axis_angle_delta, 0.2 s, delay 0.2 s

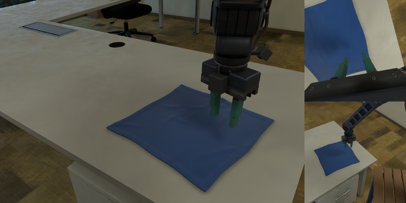R 481 518 96, 0 0 -100, 48 -88 0, 43. Camera 262 68 441, 11 84 -53, 99 -16 -4

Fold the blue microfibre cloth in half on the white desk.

position: 3.8 -0.7 -3.9; rotation: 0.06 -0.03 1.00 8.6; gripper: 4.0
